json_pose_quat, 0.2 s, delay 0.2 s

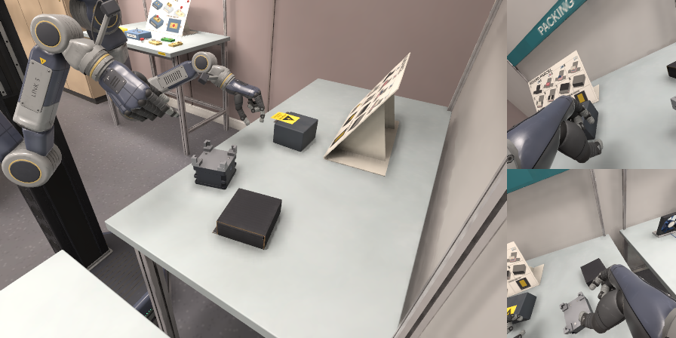R 443 84 250, 22 73 -65, 87 -45 -21, 28, tips 15 17 125, 15 77 126, 6 43 74, -10 40 66, -21 39 60. L 490 397 98, 37 -4 -93, -90 -28 -34, 20, tips 15 -22 124, 15 -70 125, 7 -43 74, -10 -40 66, -21 -39 59. Base. Camera 914 -360 527, -40 71 -58, 86 50 3
{"right": {"position": [0.443, 0.084, 0.250], "rotation": [0.292, -0.797, -0.437, -0.296], "gripper": 0.028, "thumb": [0.015, 0.017, 0.125], "index": [0.015, 0.077, 0.126], "middle": [0.006, 0.043, 0.074], "ring": [-0.010, 0.040, 0.066], "little": [-0.021, 0.039, 0.060]}, "left": {"position": [0.490, 0.397, 0.098], "rotation": [0.095, -0.784, 0.592, -0.162], "gripper": 0.020, "thumb": [0.015, -0.022, 0.124], "index": [0.015, -0.070, 0.125], "middle": [0.007, -0.043, 0.074], "ring": [-0.010, -0.040, 0.066], "little": [-0.021, -0.039, 0.059]}, "base": [0.000, 0.000, 0.000]}

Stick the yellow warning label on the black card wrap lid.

{"right": {"thumb": [0.015, 0.017, 0.124], "index": [0.015, 0.078, 0.126], "middle": [0.006, 0.044, 0.075]}, "left": {"position": [0.470, 0.443, 0.099], "rotation": [0.201, -0.719, 0.617, -0.251], "gripper": 0.021, "index": [0.015, -0.073, 0.125], "middle": [0.006, -0.043, 0.075], "ring": [-0.010, -0.040, 0.067]}}
